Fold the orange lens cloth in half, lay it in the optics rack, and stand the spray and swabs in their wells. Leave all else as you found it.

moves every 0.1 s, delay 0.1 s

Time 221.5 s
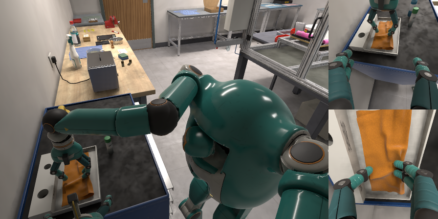C537 R421644356495600494594507533045t500469645i512530647m488530646e498577351 L444627316458561568588511545126t500575645i512426646m488426647e540607259

R498488502t500498500i500502500m500502500
R498486503
R498484504t500497500i500503500m500503500
R497483506i500502500m500502500
R496484508i500502500m500502500
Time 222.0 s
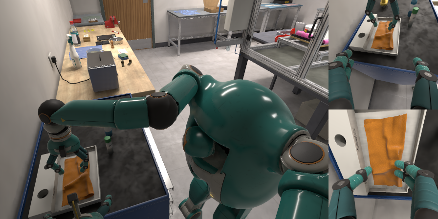C537 R420637357495600494594507533049t500466645i512532647m488533646e497573352 L444626316458561568588511545126t500575645i512426646m488426647e540607259

R497485508
R498488507
R499493504
hold
hold
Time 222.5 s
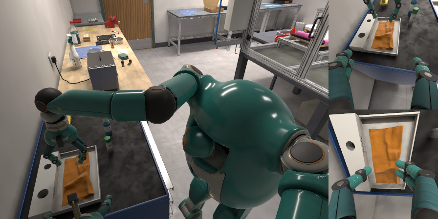C537 R419631361495600494594507533051t500466645i512534647m488534646e496569353 L444626316458561568588511545126t500575645i512426646m488426647e540607259

hold
R500498501500502499500
R500495502500504499500
R500494503501504499500
R501494504501504499500
R501493505501505499500
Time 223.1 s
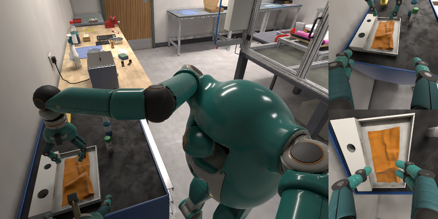C537 R419629362496600495596505528051t500466645i512534647m488534646e495569354 L444626316458561568588511545126t500575645i512426646m488426647e540607259

R501492505501506499500
R501492506501507499500
R502492507501507499500
R502492509501507498500
R502492510501507498500
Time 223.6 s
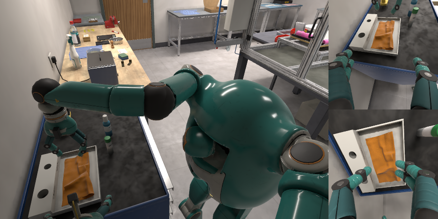C537 R420624365497600497599503516051t500466645i512534647m488534646e495567354 L444626316458561568588511545126t500575645i512426646m488426647e540607259

R503493510501508498500
R504493512501509499500
R504493513501511499500
R504494514501513499500
R504495517501515499500
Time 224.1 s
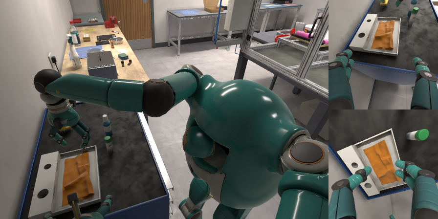C537 R422620372500600499600500498051t500466645i512534647m488534646e495565355 L444626316458561568588511545126t500575645i512426646m488426647e540607259

R505494520500517500500t500499500
R506494521500519500500e501493502
R508494522500519500500
R508495524500518500500
R508495525500518499500i500501500m500501500
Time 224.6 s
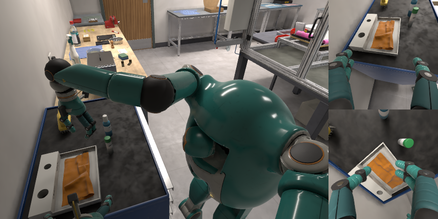C537 R425617383500600499594500465052t500465645i512534647m488534646e495563356 L444627316458561568588511545126t500575645i512426646m488426647e540607259

R508496525500519499500
R508497524501519500500
R508498522501518500500
R507498521500518500500t500499500i500501500m500501500
R507499519500516500500
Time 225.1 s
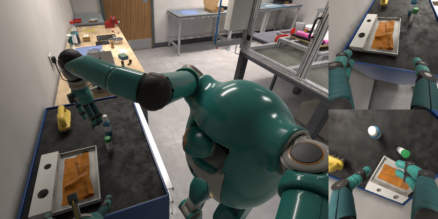C537 R430615396500600499576500435052t500465645i512534647m488534646e493562357 L444626316458561568588511545126t500575645i512426646m488426647e540607259

R507500517500514500500
R507501516500513500500
R507501515501512499500t500499500
R506501514501511499500e498497502
R506501512500511500500
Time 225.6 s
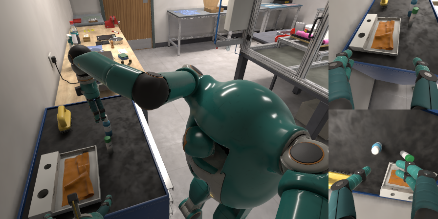C537 R434615405500600500556500417054t500464645i512535647m488535646e491562358 L444626316458561568588511545126t500575645i512426646m488426647e540607259

R505501511500510500500
R504502510500510500500i500501500m500501500
R504503509500509500500
R504502508500508500500
R504502507500507500500
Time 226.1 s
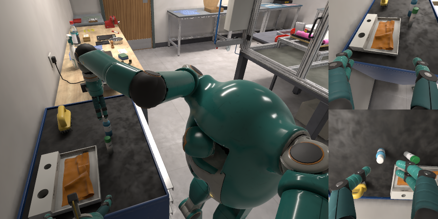C537 R436616411500600499540500408055t500464645i512535646m488535646e490562359 L444626316458561568588511545126t500575645i512426646m488426647e540607259

R503502506500506500500
hold
hold
hold
R500503500
R501506501i500499500m500499500
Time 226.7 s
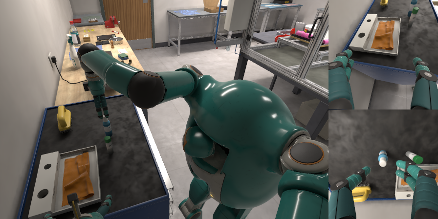C537 R437617413500600499533499406055t500464645i512536646m488536646e489562359 L444626316458561568588511545126t500575645i512426646m488426647e540607259

R501508501
R500509501m500500501
R500510501501500500500t500504500i500497500m500497500
R500511501t500500501i500499500m500499500
R500511501t500503500i500497500m500497500
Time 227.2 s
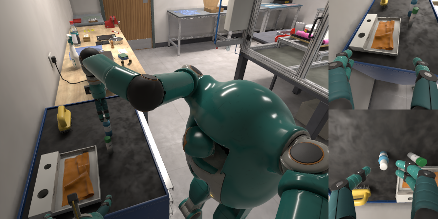C537 R437621414500600500533500406053t500464645i512534647m488535647e488564359 L444626316458561568588511545126t500575645i512426646m488426647e540607259

R500512501500500499500t500501500i500499500m500499500
R500513500t500501500
R500513500t500501500i500499500m500499500
R501512500
R500512500
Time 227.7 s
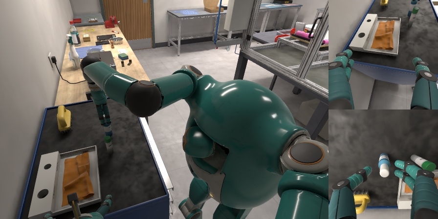C537 R437628414501600500533500406050t500466645i512533647m488533647e487568358 L444626316458561568588511545126t500575645i512426646m488426647e540607259

R500512500
R500511500e500503499
R500510500t500501500i500499500m500499500e500502499
R500509500
R500508500t500504499i500497499m500497499
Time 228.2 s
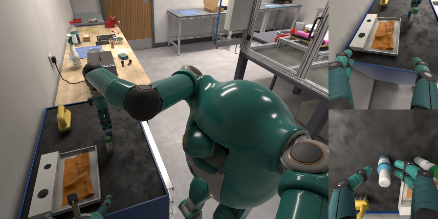C537 R437634414501600500534500406048t500467645i512532647m488532647e486571358 L444626316458561568588511545126t500575645i512426646m488426647e540607259

R500506500t500501500i500499500m500499500
hold
hold
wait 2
Rt500504500i500496500m500496500
Rt500503500i500498500m500498500
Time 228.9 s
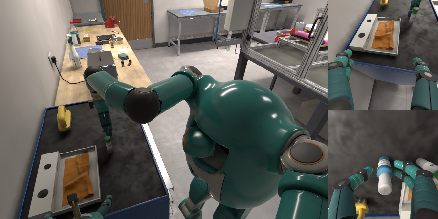C537 R437637414501600500534500406046t500468645i512531647m488531647e486573357 L444626316458561568588511545126t500575645i512426646m488426647e540607259

Rt500509498i500493499m500493499
Rt500502500i500498500m500498500
Rt500508499i500493499m500493499
Rt500498501i500500501m500500501
Rt500502501i500497501m500497501
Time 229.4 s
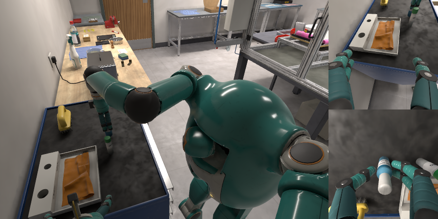C537 R437637414501600500534500406033t500475645i512525646m488525646e486573357 L444626316458561568588511545126t500575645i512426646m488426647e540607259

Rt500501500i500499500m500499500
Rt500508498i500494498m500494498
Rt500501500i500499500m500499500
Rt500502501i500497501m500497501
Rt500501500i500499500m500499500
Rt500509497i500493498m500493498
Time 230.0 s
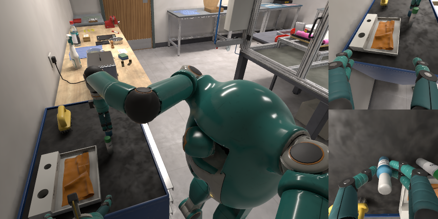C537 R437637414501600500534500406025t500479645i512521647m488521647e486573357 L444626316458561568588511545126t500575645i512426646m488426647e540607259

Rt500516493i500488495m500488495
Rt500517493i500487495m500487495
Rt500517493i500486495m500486495
R500500500i500487496
hold
hold
